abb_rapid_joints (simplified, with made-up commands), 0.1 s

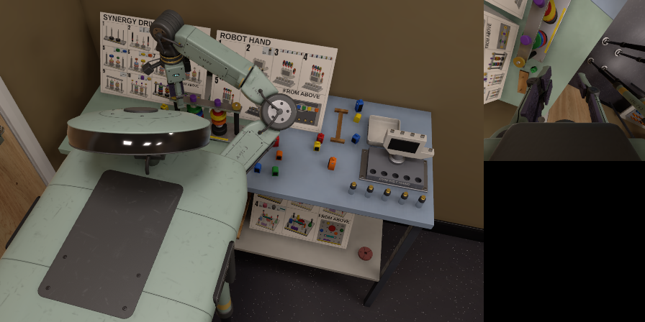R joints 43 115 -56 109 -54 110 -41, 567 121 260, 0 0 -100, -86 -51 0, 45. Torso joints 575. Base. Camera -315 -307 1175, 59 15 -79, 25 -97 0
MoveAbsJ [43.5,114.5,-56.1,108.5,-53.8,110.4,-41.2], v10, fine, tool0;
g_MoveTo 45.3;
Set_torso [574.5];
Set_base [0.0,0.0,0.0];

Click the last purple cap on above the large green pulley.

Stop;
